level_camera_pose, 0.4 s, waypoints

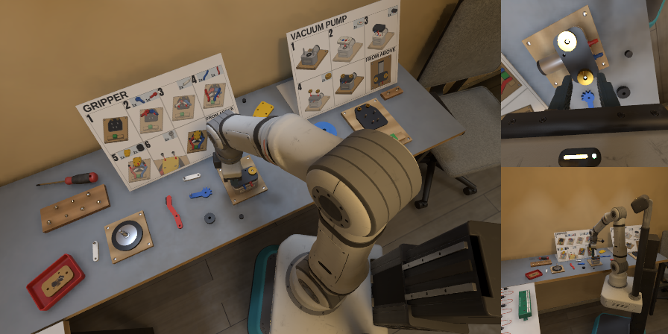R -73 749 371, 0 100 -1, 10 -1 -99, 36. Base. Camera 1651, -3 88 47, 100 3 0
R482687343500600499510499401036 B500500500

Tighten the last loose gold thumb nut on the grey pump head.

R483674342500600500554500416079 B499500500
